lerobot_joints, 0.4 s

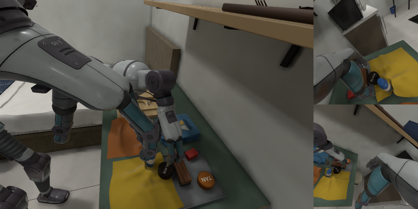R joints 86 53 -57 122 -126 92 -122, 666 -196 394, 0 0 -100, 100 0 0, 119, tips 21 -14 152, 30 130 154, 6 130 155. L joints 64 18 -41 81 55 -72 -21, 796 -5 139, 0 1 -100, -53 85 1, 84, tips 21 -6 154, 33 -110 155, 9 -110 154. Torso joints 515. Base. Camera 748 -351 590, 0 81 -59, 99 6 8
{"right_j1.pos": 86.5, "right_j2.pos": 53.4, "right_j3.pos": -57.0, "right_j4.pos": 122.3, "right_j5.pos": -126.0, "right_j6.pos": 91.6, "right_j7.pos": -121.7, "right_grip.pos": 100, "right_thumb_x.pos": 21.3, "right_thumb_y.pos": -13.5, "right_thumb_z.pos": 151.9, "right_index_x.pos": 29.9, "right_index_y.pos": 129.6, "right_index_z.pos": 153.6, "right_middle_x.pos": 5.7, "right_middle_y.pos": 130.3, "right_middle_z.pos": 154.5, "left_j1.pos": 63.7, "left_j2.pos": 18.4, "left_j3.pos": -41.5, "left_j4.pos": 81.2, "left_j5.pos": 54.7, "left_j6.pos": -72.5, "left_j7.pos": -21.4, "left_grip.pos": 71, "left_thumb_x.pos": 20.8, "left_thumb_y.pos": -5.5, "left_thumb_z.pos": 153.5, "left_index_x.pos": 33.4, "left_index_y.pos": -109.9, "left_index_z.pos": 154.9, "left_middle_x.pos": 9.3, "left_middle_y.pos": -110.2, "left_middle_z.pos": 154.4, "t1.pos": 514.7, "forward.pos": 0.0, "left.pos": 0.0, "turn_left.pos": 0.0}

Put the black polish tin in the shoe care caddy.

{"right_j1.pos": 86.5, "right_j2.pos": 53.4, "right_j3.pos": -57.0, "right_j4.pos": 122.4, "right_j5.pos": -126.0, "right_j6.pos": 91.7, "right_j7.pos": -121.7, "right_grip.pos": 100, "right_thumb_x.pos": 21.3, "right_thumb_y.pos": -13.4, "right_thumb_z.pos": 152.0, "right_index_x.pos": 30.0, "right_index_y.pos": 129.5, "right_index_z.pos": 153.6, "right_middle_x.pos": 5.7, "right_middle_y.pos": 130.2, "right_middle_z.pos": 154.5, "left_j1.pos": 66.4, "left_j2.pos": 14.6, "left_j3.pos": -42.7, "left_j4.pos": 67.6, "left_j5.pos": 63.4, "left_j6.pos": -71.3, "left_j7.pos": -41.4, "left_grip.pos": 71, "left_thumb_x.pos": 20.9, "left_thumb_y.pos": -5.4, "left_thumb_z.pos": 153.5, "left_index_x.pos": 34.2, "left_index_y.pos": -109.7, "left_index_z.pos": 154.8, "left_middle_x.pos": 9.3, "left_middle_y.pos": -110.7, "left_middle_z.pos": 154.3, "t1.pos": 514.7, "forward.pos": 0.2, "left.pos": -0.1, "turn_left.pos": 0.0}
